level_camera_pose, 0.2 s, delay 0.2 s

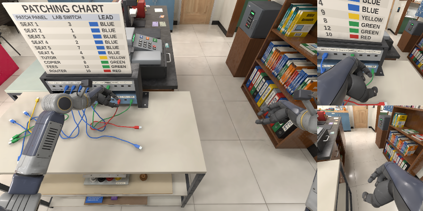R 371 436 346, -45 85 28, 53 0 85, 15, tips 15 25 124, 15 68 125, 6 43 74, -10 40 66, -22 39 59. L -190 485 475, 68 72 15, 21 0 -98, 16, tips 15 -25 124, 15 -68 126, 7 -43 74, -10 -40 66, -22 -40 59. Base. Head 0 47. Camera 1494, 0 73 68, 100 0 0
R593609336455585528553500585015t500500500i500500500m500500500r500500500l500500500 L452621369568572515521500402016t500500500i500500500m500500500r500500500l500500500 B500500500 E500500

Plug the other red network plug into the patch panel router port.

Ri500499500 L455625366571571498497500400016l500500499 E499500
